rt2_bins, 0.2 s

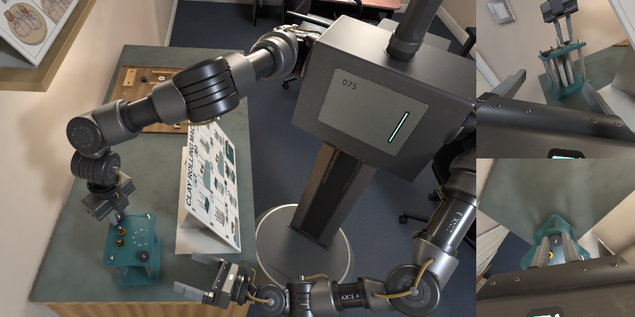R 607 -403 171, 0 0 -100, -100 -1 0, 25. L 600 -182 121, 29 -96 0, -83 -25 -50, 110. Base. Camera 808 41 920, -56 -31 -77, -56 83 7

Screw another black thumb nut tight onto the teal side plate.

0 128 128 128 128 128 128 254 128 128 128 128 128 128 0 128 128 128
